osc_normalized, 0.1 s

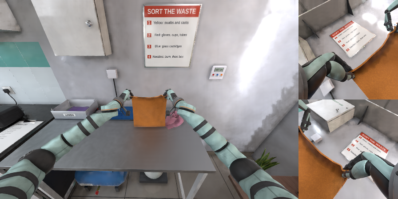R 695 -87 290, 79 30 -54, 50 19 84, 0, tips 11 32 106, 18 42 106, 5 44 107. L 692 131 288, 80 -28 -54, -51 18 -84, 0, tips 11 -31 105, 16 -40 105, 2 -43 107. Base. Head 1 27. Camera 111 3 596, 87 2 -50, 2 -100 0

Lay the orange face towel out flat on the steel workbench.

[-0.022, 0.001, -0.024, 0.000, 0.016, 0.000, 1.00, 0.000, 0.000, 0.000, 0.000, 0.000, 0.000, 0.000, 0.000, 0.000, -0.023, 0.000, -0.024, -0.001, 0.015, -0.014, 1.00, 0.000, 0.000, 0.000, 0.000, 0.000, 0.000, 0.000, 0.000, 0.000, 0.000, 0.000, 0.000, 0.000, 0.000]
